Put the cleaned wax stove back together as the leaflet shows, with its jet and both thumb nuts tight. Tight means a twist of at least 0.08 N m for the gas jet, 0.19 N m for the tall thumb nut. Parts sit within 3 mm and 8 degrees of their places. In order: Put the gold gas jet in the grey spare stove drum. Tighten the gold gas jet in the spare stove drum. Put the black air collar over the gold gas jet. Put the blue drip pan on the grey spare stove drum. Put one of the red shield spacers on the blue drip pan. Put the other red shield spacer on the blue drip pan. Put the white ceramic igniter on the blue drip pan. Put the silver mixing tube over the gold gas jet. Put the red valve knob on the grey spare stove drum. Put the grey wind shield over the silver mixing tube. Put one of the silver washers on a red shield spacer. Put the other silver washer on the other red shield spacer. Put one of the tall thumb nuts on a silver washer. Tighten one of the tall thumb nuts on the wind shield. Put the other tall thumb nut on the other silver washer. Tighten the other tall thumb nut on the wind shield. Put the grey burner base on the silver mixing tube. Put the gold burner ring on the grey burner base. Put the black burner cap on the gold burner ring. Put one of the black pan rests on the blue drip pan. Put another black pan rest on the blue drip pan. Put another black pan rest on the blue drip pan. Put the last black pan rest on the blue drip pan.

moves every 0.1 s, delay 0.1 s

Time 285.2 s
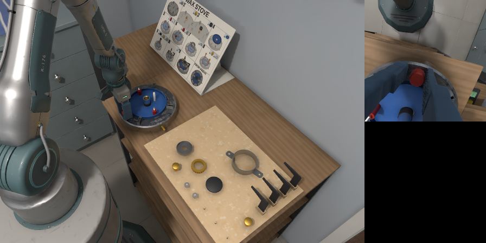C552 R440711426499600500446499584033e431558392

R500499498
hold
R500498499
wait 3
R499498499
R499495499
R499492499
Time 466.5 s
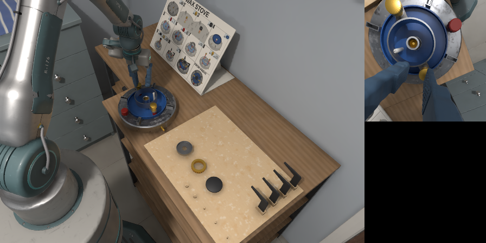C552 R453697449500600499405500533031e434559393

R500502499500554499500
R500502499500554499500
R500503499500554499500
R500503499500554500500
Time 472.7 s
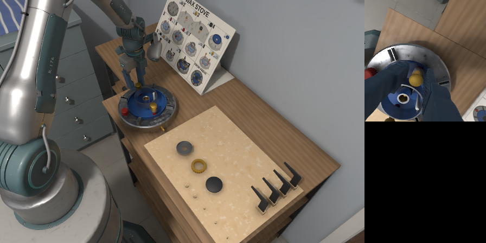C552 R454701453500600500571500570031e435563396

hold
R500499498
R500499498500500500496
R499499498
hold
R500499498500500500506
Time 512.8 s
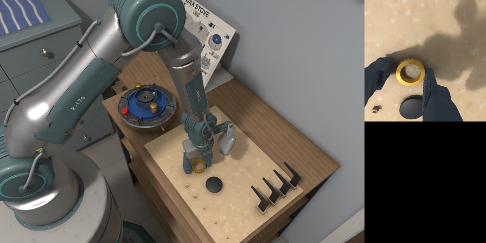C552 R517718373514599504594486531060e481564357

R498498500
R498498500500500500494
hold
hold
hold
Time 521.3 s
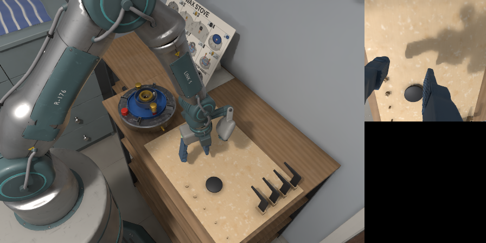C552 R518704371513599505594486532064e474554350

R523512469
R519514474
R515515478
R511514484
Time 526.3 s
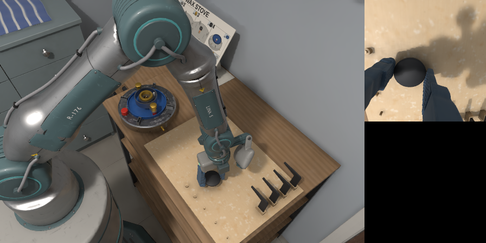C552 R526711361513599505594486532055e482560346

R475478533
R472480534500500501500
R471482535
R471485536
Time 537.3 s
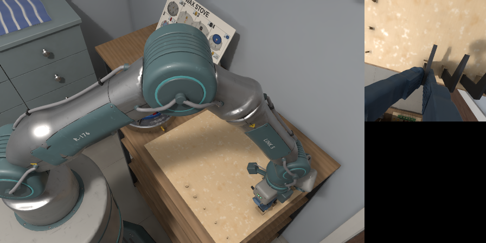C552 R558707332500600500582500558004e495571328

hold
hold
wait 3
R498496500
R499493500
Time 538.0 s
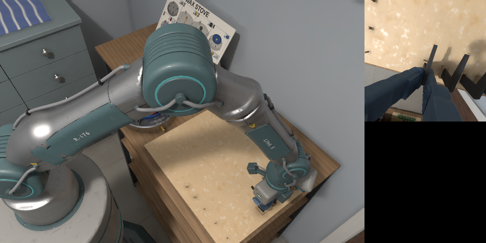C552 R558707332500600500582500558004e495571328

R499488500
R499485500
R498483501
R496483504
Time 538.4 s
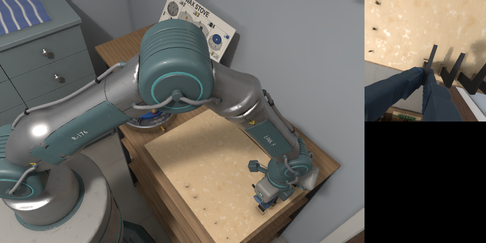C552 R558703332500600500582500558004e492568328

R489482514
R482481523
R475483532500497500500
R472487537500494500500
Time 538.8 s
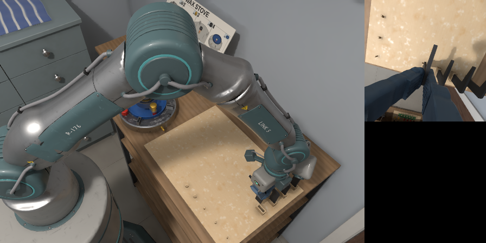C552 R553695339500600500581500558004e486561333

R471491539500492501500
R471494539501490501500
R471495540501489501500
R470493540501489500500
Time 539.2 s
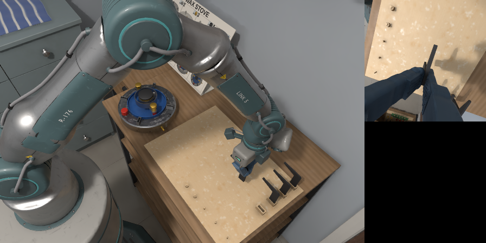C552 R541693356500600499573500569004e479556341

R469493540501489500500
R469494539501489500500
R469495539500489501500
R470494539500489501500
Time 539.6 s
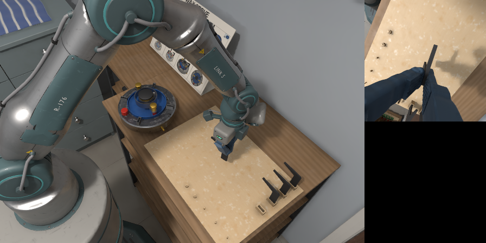C552 R528690373500600500561500580004e471552350

R470494540501489500500
R470494540501489500500
R469494539501489500500
R469495539500489501500
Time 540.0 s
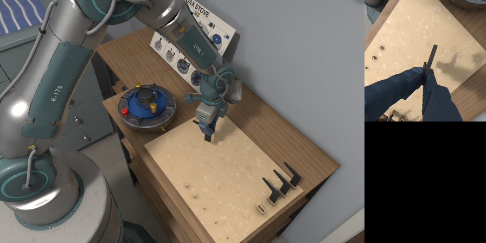C552 R516688390501600499547500589004e464550359

R470496539500489501500
R472497539501490501500
R471498539501493501500
R471499539501495500500
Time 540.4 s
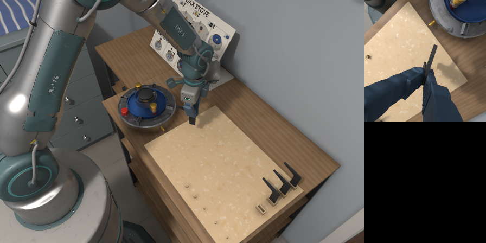C552 R503687407500600499532501595004e457550367

R470501539501495500500
R471502538501495500500
R474503534501496501500
R477504529501496501500
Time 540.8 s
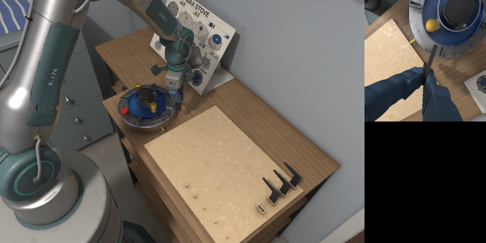C552 R490688424501600499525500597004e451552376

R484508519
R492510510501499500500
R498509502
R500505499
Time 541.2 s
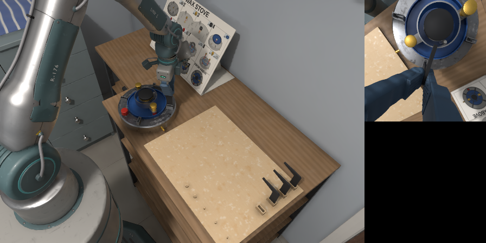C552 R485693432500600500522500597004e450555381

R500501498
hold
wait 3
R501499498
hold
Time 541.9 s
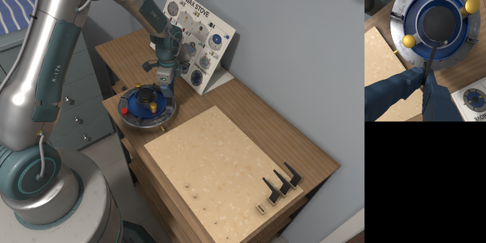C552 R485694432500600500522500597004e451556381

hold
hold
R499499499
R499501500
R500502500
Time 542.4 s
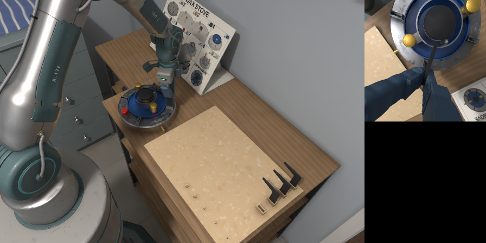C552 R485694431500600500522500597004e451556381

R500503500
R499504499
R499504499
R499502499
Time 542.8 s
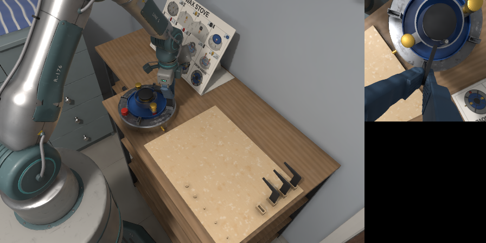C552 R485696432500600500522500597004e451557382

hold
hold
R500501499
R500503499
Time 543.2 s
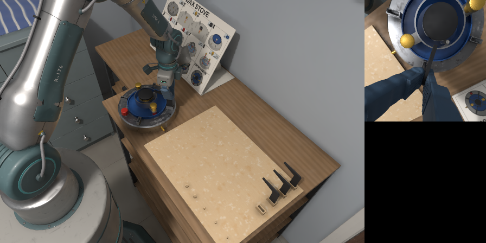C552 R485697432500600500522500597004e452557382

R500504499
R499504499
R499504499
R499503499
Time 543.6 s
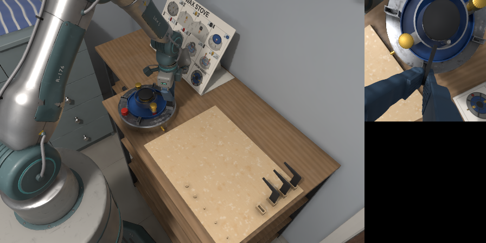C552 R485699432500600500522500597004e452558383

R499504499
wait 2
R499501498
R499500498500500500514
R499499498500500500510
hold
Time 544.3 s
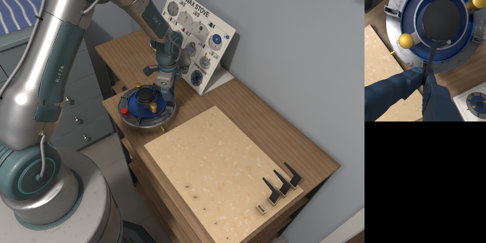C552 R485699432500600500522500597009e452558383

hold
hold
hold
hold
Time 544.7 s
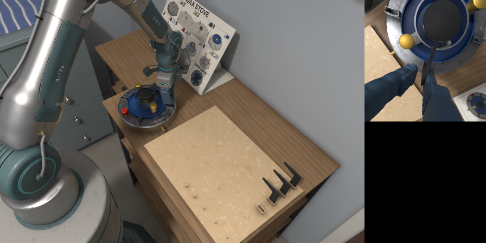C552 R485699431500600500522500597016e452558383

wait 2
R500498501
R501496502
R501493501
R500490500
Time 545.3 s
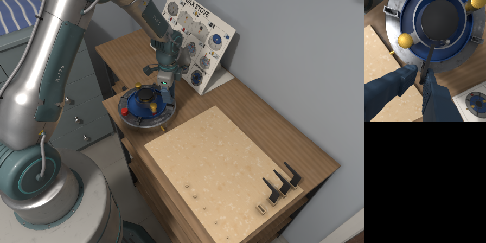C552 R485698432500600500522500597016e452558383

R500484499
R500481499
R500486499
hold
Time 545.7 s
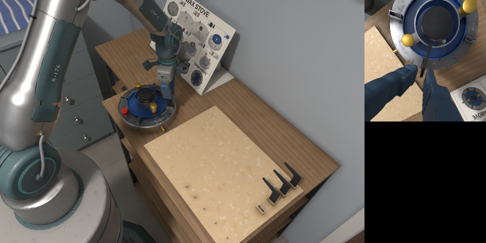C552 R485692432500600500522500597016e450555380

R500499500
hold
R500497498
R502490495
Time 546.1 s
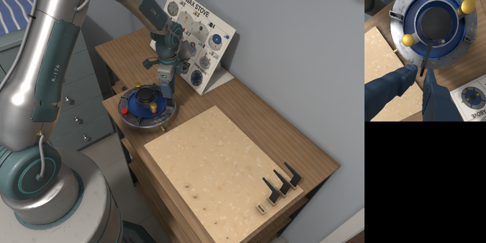C552 R485691432500600500522500597016e450555380

R506483490500501500500
R514483480500503500500
R522487471500504500500
R528492465500504500500
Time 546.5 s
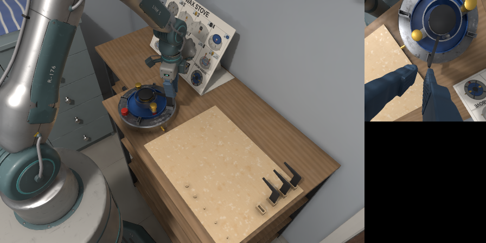C552 R491685425500600500526500597016e451551374

R532495462500505500500
R533499461499507500500
R533502462499509499500
R532504463499509499500
